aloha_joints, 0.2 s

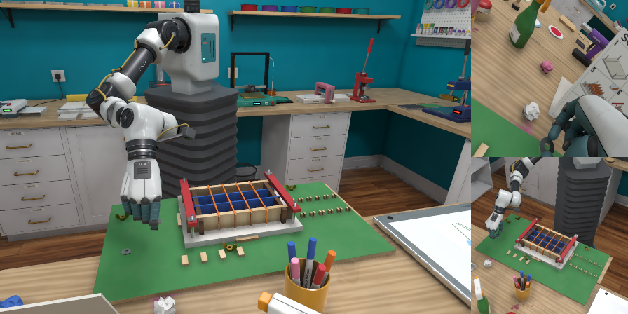R joints 7 56 83 32 -63 41, 442 -632 138, 0 0 -100, 74 -67 0, 7, tips 18 31 107, 18 62 108, 6 45 64, -10 42 57, -21 41 52. Torso joints 462. Base. Camera 888 -972 522, -53 75 -39, 81 58 2
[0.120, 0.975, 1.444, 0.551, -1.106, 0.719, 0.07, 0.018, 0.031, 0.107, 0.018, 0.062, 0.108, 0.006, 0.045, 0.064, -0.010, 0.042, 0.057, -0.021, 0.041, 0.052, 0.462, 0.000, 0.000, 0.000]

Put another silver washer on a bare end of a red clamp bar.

[0.191, 0.860, 1.506, 0.472, -1.186, 0.645, 0.00, 0.018, 0.033, 0.105, 0.019, 0.058, 0.106, 0.007, 0.044, 0.064, -0.010, 0.041, 0.058, -0.021, 0.041, 0.052, 0.462, 0.000, 0.000, 0.000]
